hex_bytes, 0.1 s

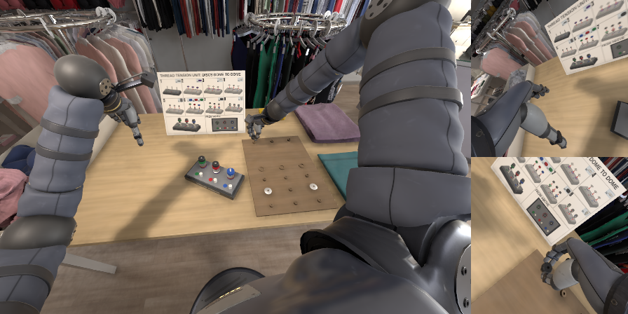R 86 474 563, 0 100 0, -42 0 91, 19, tips 15 30 124, 24 64 125, 7 65 125, -10 42 59, -21 41 54. L -305 308 391, 0 100 0, 47 0 -88, 96, tips 15 12 123, 21 -106 124, 4 -106 125, -13 -107 122, -28 -104 102. Base. Camera 546, 0 74 67, 100 0 0

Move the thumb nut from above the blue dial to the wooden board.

7DE82D8588007FF87EF6580080080080080080080080080080080080D800800800800800800800800800000800800800800800800800800800800800800800800800800800800
